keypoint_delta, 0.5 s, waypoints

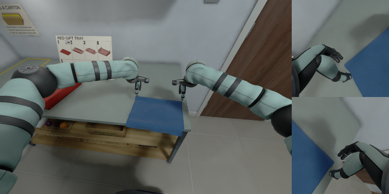R 184 445 425, -2 98 -20, 13 20 97, 44, tips 12 11 105, 18 68 106, 4 68 105. L -57 445 461, -2 98 -19, -13 -19 -97, 44, tips 13 -11 105, 18 -68 105, 3 -68 105. Base. Head 8 36. Camera 1311, -2 73 68, 100 3 0

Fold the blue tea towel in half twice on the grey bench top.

R499493497501503501503501511t500500500i500500500m500500500 L500496500499499496501501504t500500500i500500500m500500500 B500500500
